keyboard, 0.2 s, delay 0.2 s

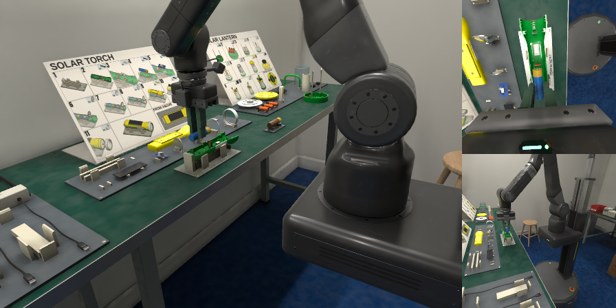R -97 276 756, 0 100 0, 78 0 -62, 17. Base. Camera 370, -2 41 91, 100 5 0

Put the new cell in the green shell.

> f5 s1 x17
